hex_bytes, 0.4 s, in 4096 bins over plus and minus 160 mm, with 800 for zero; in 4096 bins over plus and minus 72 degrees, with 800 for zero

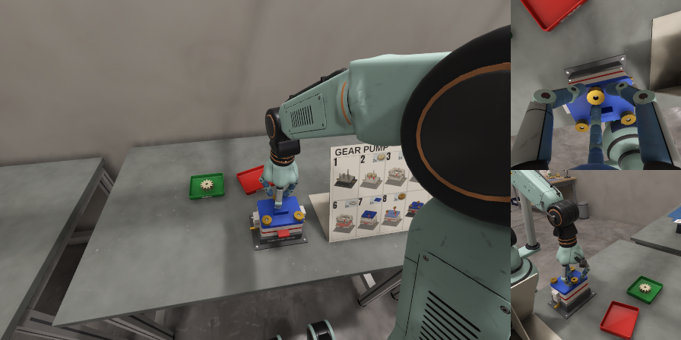R 67 490 385, 0 100 0, 81 0 -58, 35, tips 0 -25 146, 22 13 147, -22 13 146. Base. Camera 619, 0 70 71, 100 0 0

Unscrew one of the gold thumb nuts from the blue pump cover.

8058018037FF7FB82CCCD8008468007BF7D880183C7DA7FF800800800
